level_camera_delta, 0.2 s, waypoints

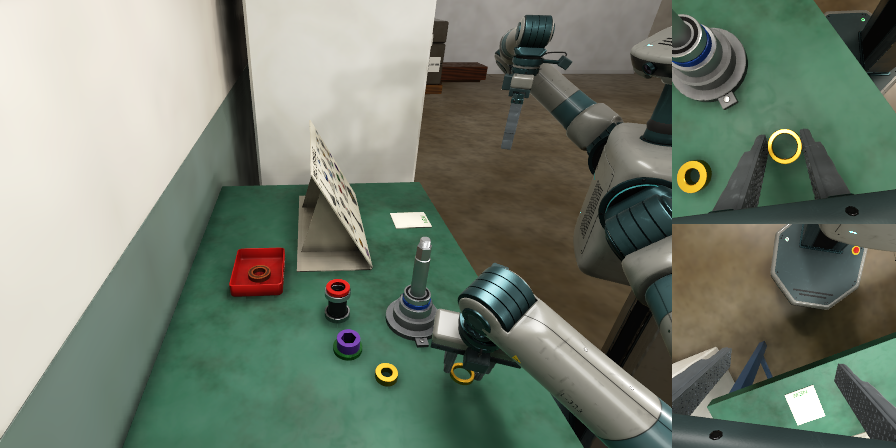R 477 343 1050, 0 100 0, -43 0 -90, 128. L 232 571 468, 11 92 37, 96 0 -30, 40. Base. Camera 616, 1 51 86, 100 -1 0

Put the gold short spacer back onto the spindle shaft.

R500500500500500500500 L501471501500500500490 B500500500
